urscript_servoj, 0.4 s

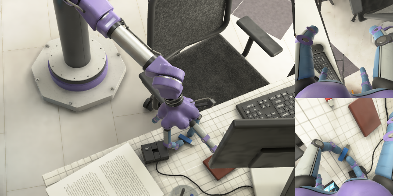R joints 51 11 27 22 -62 110, 830 -425 753, 41 -9 -91, -22 -98 0, 28, tips 0 -24 163, 146 0 157, 0 24 163, -146 0 157. L joints 46 22 55 62 -129 124, 694 497 892, 0 0 -100, 0 -100 0, 195, tips 0 110 179, 110 0 179, 0 -110 179, -110 0 179. Camera 982 -1058 2017, -23 47 -85, 85 52 6
servoj([0.8832, 0.1917, 0.4669, 0.3901, -1.0809, 1.9223]) # right
rq_move(218) # right
set_thumb([0.000, -0.024, 0.163]) # right
set_index([0.146, 0.000, 0.157]) # right
set_middle([0.000, 0.024, 0.163]) # right
set_ring([-0.146, 0.000, 0.157]) # right
servoj([0.8033, 0.3900, 0.9634, 1.0859, -2.2561, 2.1581]) # left
rq_move(0) # left
set_thumb([0.000, 0.110, 0.179]) # left
set_index([0.110, 0.000, 0.179]) # left
set_middle([0.000, -0.110, 0.179]) # left
set_ring([-0.110, 0.000, 0.179]) # left

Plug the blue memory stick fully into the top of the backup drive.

servoj([0.8914, 0.1912, 0.4451, 0.3832, -1.0638, 1.9148]) # right
rq_move(227) # right
set_thumb([0.000, -0.019, 0.163]) # right
set_middle([0.000, 0.019, 0.163]) # right
servoj([0.8037, 0.3900, 0.9626, 1.0860, -2.2558, 2.1578]) # left
